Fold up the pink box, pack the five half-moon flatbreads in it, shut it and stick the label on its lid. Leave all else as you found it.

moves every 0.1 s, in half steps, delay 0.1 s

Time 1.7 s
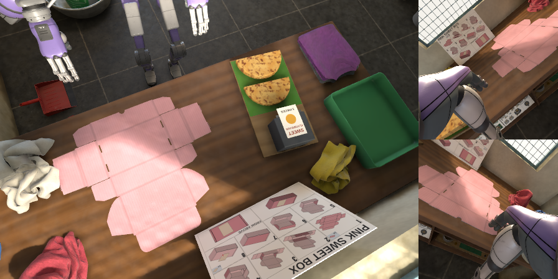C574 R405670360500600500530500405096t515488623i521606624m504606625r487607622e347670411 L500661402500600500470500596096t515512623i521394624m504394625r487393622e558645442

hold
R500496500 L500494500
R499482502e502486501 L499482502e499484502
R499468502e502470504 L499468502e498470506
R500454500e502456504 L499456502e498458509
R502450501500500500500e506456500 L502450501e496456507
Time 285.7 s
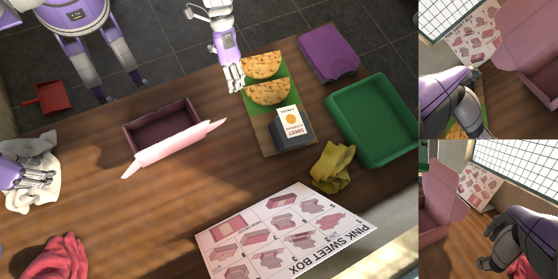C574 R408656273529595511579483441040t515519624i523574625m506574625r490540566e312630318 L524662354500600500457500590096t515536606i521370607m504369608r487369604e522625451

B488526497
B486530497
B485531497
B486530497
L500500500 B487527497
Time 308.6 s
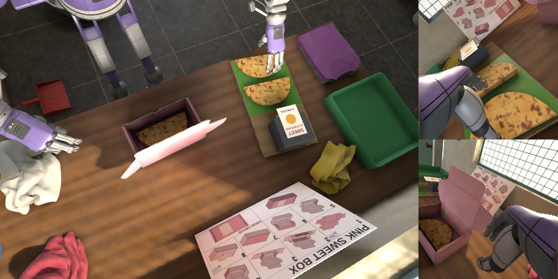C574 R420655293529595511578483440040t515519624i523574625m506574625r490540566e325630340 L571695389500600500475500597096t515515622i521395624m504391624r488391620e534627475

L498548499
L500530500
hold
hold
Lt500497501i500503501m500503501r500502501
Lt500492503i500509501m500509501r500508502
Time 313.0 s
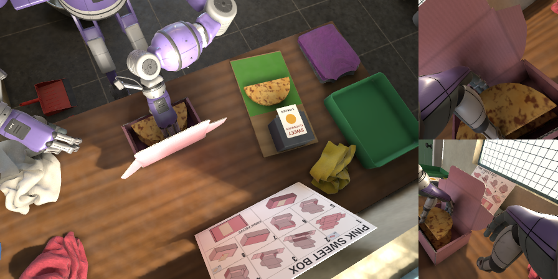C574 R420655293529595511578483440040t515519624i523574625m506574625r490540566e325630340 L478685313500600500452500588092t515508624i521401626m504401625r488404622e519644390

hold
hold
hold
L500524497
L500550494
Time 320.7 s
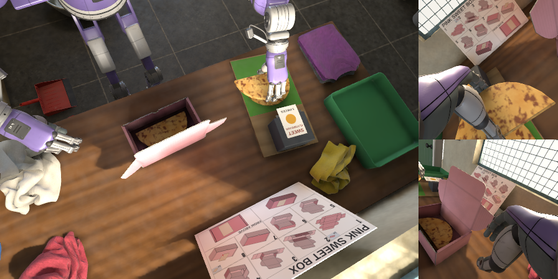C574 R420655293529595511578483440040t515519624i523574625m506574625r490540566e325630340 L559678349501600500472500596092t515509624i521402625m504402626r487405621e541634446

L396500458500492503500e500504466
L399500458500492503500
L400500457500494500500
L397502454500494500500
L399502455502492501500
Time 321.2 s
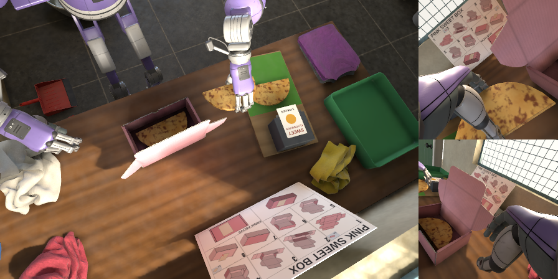C574 R420655293529595511578483440040t515519624i523574625m506574625r490540566e325630340 L531678337500600500465500594092t515509624i521402625m504402626r487405621e541636433

L397502457502492501500
L402498458500494500500e480506422
L399498455500494500500e474502417
L400496454500492500500e466504413
L400496454500492500500e458506411
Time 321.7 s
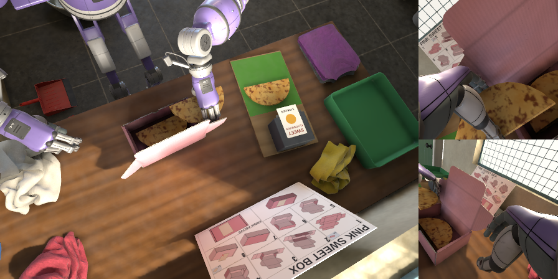C574 R420655294529595511578483440040t515519624i523574625m506574625r490540566e325630340 L503678325500600501458499591092t515509624i521402625m504402626r487405621e534639411

L400498457500494500500e452506414
L402504458500494500500e445506416
L415526458498494499500t499482503r501503501e445514429
L435542462498494499500
L466534479
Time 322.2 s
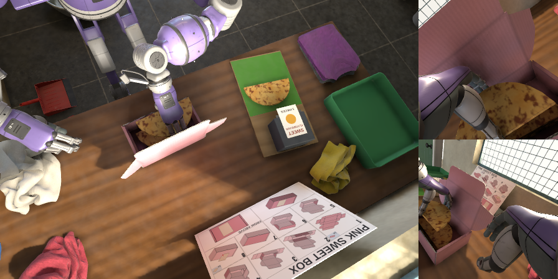C574 R420655293529595511578483440040t515519624i523574625m506574625r490540566e325630340 L480682313501600500453500588093t514510624i521403625m504402626r487404622e520642390

L491510492r500502500
L500500500
hold
L500504500
L501522498
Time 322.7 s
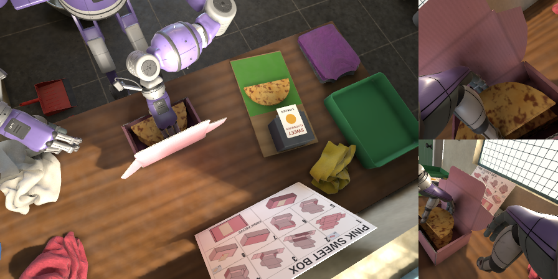C574 R420655293529595511578483440040t515519624i523574625m506574625r490540566e325630340 L478684312500600500452500588093t514510624i521403625m504402626r487404622e519643389

L501540498
L501550498
L501552498
L501544498
L500538500t500487503i500509501m500503500e497512503
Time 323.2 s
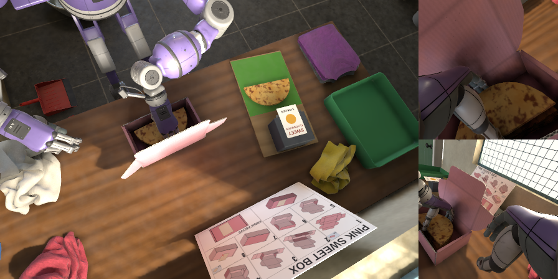C574 R420655293529595511578483440040t515519624i523574625m506574625r490540566e325630340 L479697312500600500452500588093t514510624i521403625m504402626r487404622e518650391

L499522502t500496501i500503500m500501500r500501500
Lt500501500i500499500m500499500r500499500
Li500498500m500498500r500498500
L500496500t500501500i500498500m500498500r500497500
L497476500t500501499i500498500m500497500r500497500
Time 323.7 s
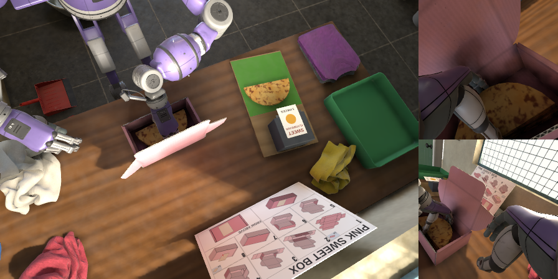C574 R420655293529595511578483440040t515519624i523574625m506574625r490540566e325630340 L479699312500600500452500588096t514512623i521400625m504400626r487403622e517650391

L496454502
L495442503t500499500i500497500m500497500r500495500
L499438507t501498501i500497500r500494500
L508428518m500498500e517462504
L526422531i500499500m500498500e531454519
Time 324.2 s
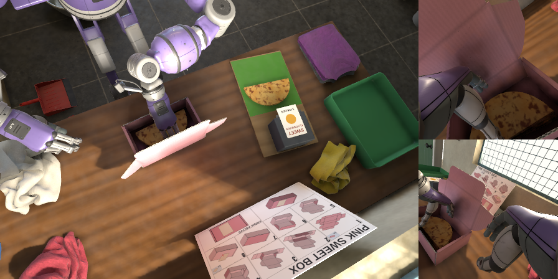C574 R420655293529595511578483440040t515519624i523574625m506574625r490540566e325630340 L479683314500600500452500588096t515511623i521397625m504396626r487395622e520643391

L552444547
L575470559i500498499r500499500
L587490564502500501500
L588496563t500501500
L588498560i500499500m500499500e544490596
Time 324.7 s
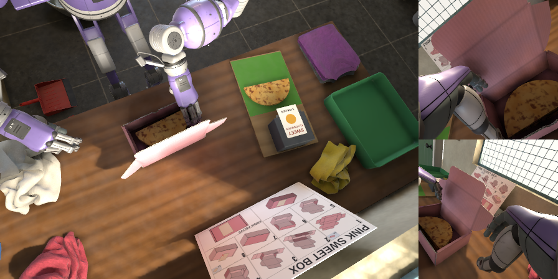C574 R421655294529595511578483440040t515519624i523574625m506574625r490540566e325630340 L498675330500600500452500588096t515511623i521395624m504395626r487394622e534639410

L592502555500502500500t500501500i500499500m500498500r501499500e537486598
L596510545500506500500i500499500e527490594
L601514539502510501500t500501500m500499499r500499500
L600512533502510501500
L602514532500510500500t500501499i500499499m500499499r500499499
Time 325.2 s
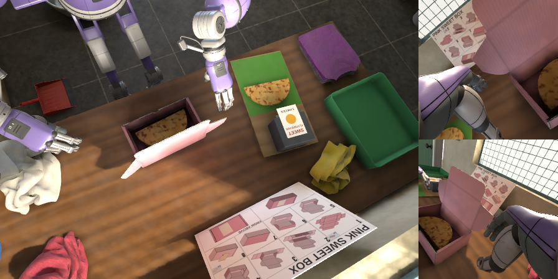C574 R420655294529595511578483440040t515519624i523574625m506574625r490540566e325630340 L525677342500600500458499591096t515513623i521394624m504393625r487393622e541636435

L603514530498510499500
L603516530500510500500t500501499i500498499r500499499
L603516530500510500500m500499500r500499500
L603516530500512500500t500499501i500497499m500501500r500500501
L602512529500512500500t500501500i500496498m500499499r500499500e500492518
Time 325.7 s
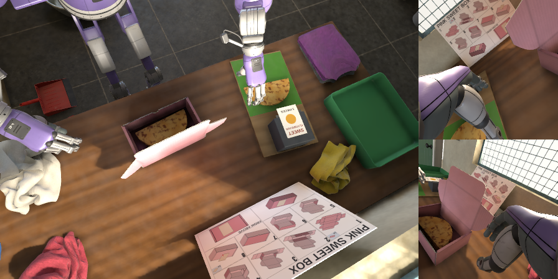C574 R420655294529595511578483440040t515519624i523574625m506574625r490540566e325630340 L553681350499600500468500595096t515514622i521396625m504392625r488391621e541635448

L603514530501510498500t500499501i500498499m500501500r500501500e501492508
L604514529500510497500t500502498i500496498m500498499r500499499
L594514525498510499500t500502499
L561510515
hold
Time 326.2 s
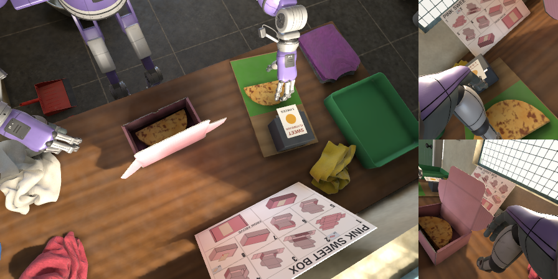C574 R421655294529595511578483440040t515519624i523574625m506574625r490540566e325630340 L577684357499600500476500597096t515515622i521396625m504391624r487391620e541635447

hold
hold
L503526500
L504552501
L503564500500498500500
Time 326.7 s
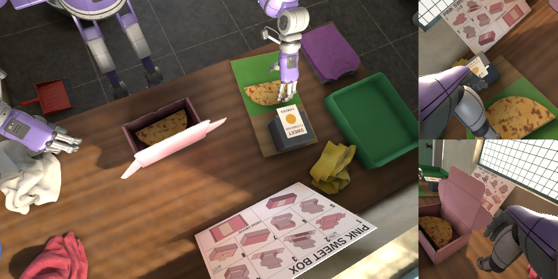C574 R420655294529595511578483440040t515519624i523574625m506574625r490540566e325630340 L578690357500600500476500597096t515515621i521395625m504391623r487391620e541637447

L503560500500496500500
L503556503
L503548503
L502528501
hold
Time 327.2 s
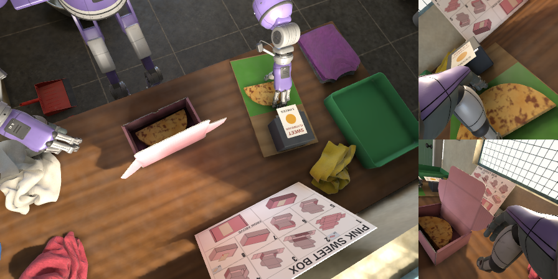C574 R420655294529595511578483440040t515519624i523574625m506574625r490540566e325630340 L579703357500600500474500597096t515515621i521395624m504391623r487391620e540642445

hold
Lt500496502i500503501m500502502r500503501
Lt500491503i500509501m500508502r500508501
Lt500488503i500510501m500512502r500512501
L500500500t500490501i500497499m500512500r500507501
Lt500501500i500500501m501500500r500505500
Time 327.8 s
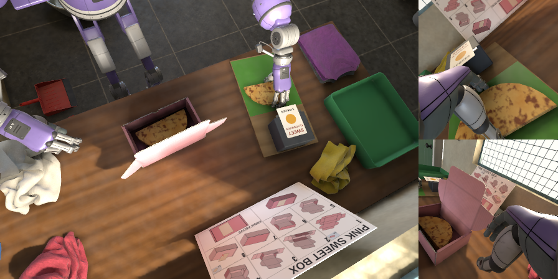C574 R420655293529595511578483440040t515519624i523574625m506574625r490540566e325630340 L579703357500600500474500597095t515510624i521401625m504398625r488400621e540642445

Lt500495501i500508502m500497500
Lt500488503i500511502m500501501
Lt500483503i500509501
Lt501480504i500510501m500508501r500501500
L500494500i500512501m500507500r500504501
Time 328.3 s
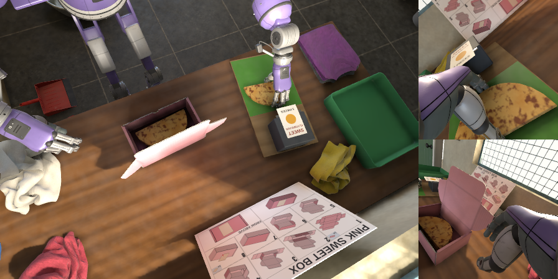C574 R420655294529595511578483440040t515519624i523574625m506574625r490540566e325630340 L579703357500600500474500597094t515508624i521400626m504398625r488402621e540642445

L498456499i499513501
L496410499m500504500e507464511
L484390494
L468398485500498500500
L440430472500496500500
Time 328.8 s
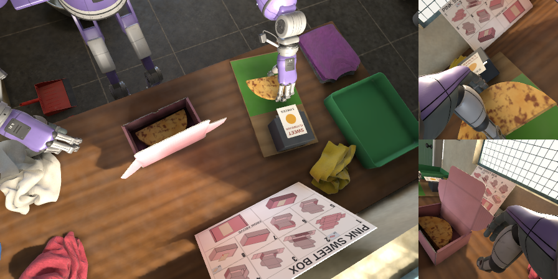C574 R420655294529595511578483440040t515519624i523574625m506574625r490540566e325630340 L576685356500600500474500597092t516508624i521402625m504401625r487404622e541635448

L416466462500494500500
L403486456502494501500
L400496457502494501500t500485502i500511501m500505500
L397502457500494500500t500494500i500505500m500504500r500501500e500502469
L399502458500492500500t499515497i501493499m500501500r500499499e500502460
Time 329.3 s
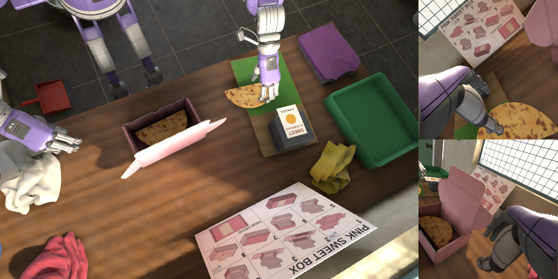C574 R420655293529595511578483440040t515519624i523574625m506574625r490540566e325630340 L552677346500600500468500595065t516490628i520414626m504405626r487406622e541634443

L399500455500492500500t499513497e497506448
L396502455502494501500t499511497m500499500e494510439
L396502455499494502500t500504499i500498500r500499500e489512430
L395504457500494500500t500495501i500504501m500503500e486512427
L399504458500494500500t500499500i500499500m500500499e480512422
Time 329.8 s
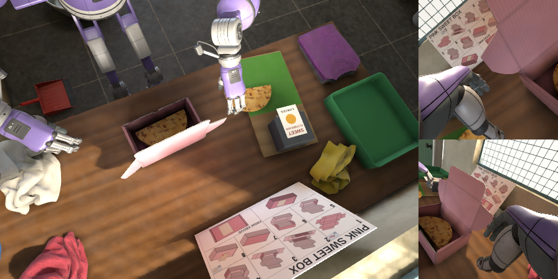C574 R420655293529595511578483440040t515519624i523574625m506574625r490540566e325630340 L524678334500600500462500593081t515502625i521406626m504406626r487405621e539637426

L400504457500494500500e474512417
L399504458500494500500i500497499m500498500e468510415
L397502457500492500500e461508414
L399500455500492500500e452506411
L403502454500494500500e444504412
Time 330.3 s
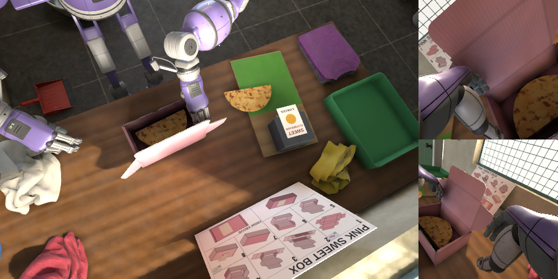C574 R420655294529595511578483440040t515519624i523574625m506574625r490540566e325630340 L496679322500600500456500590080t515500625i521406625m504405625r487405621e529639402

L416522457500496500500
L435538462500496500500
L464530480
L490512494
L500502500
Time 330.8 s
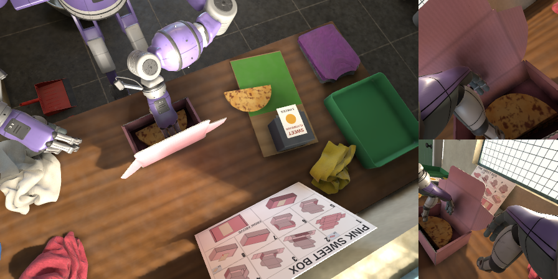C574 R420655293529595511578483440040t515519624i523574625m506574625r490540566e325630340 L478684313500600501452500588080t515501625i521406625m504405625r487405621e519643390

hold
L503494503t500502500i500498500m500499500r500499500
L511468520
L524442539t500503500i500497500m500498500r500497500
L546454550m500498500e545476549
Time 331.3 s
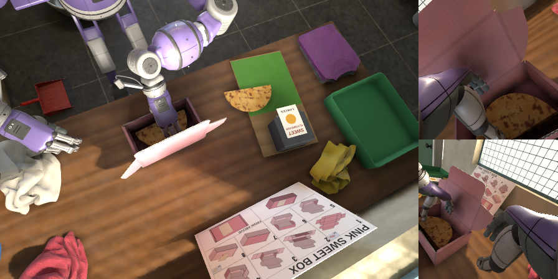C574 R420655293529595511578483440040t515519624i523574625m506574625r490540566e325630340 L480679316500600500453500588083t515502625i521404625m504404625r487404621e522640393

L568480553t500503500i500498500m500497500r500497500e550484564
L578494556i500498500m500497500r500498500e551492578
L578496559t500502500i500498500m500497500r500497500e548494586
L579498555t500502500i500498500m500497500e542496589
L583502550502502501500t500502500i500498500m500497500r500497500e535494588
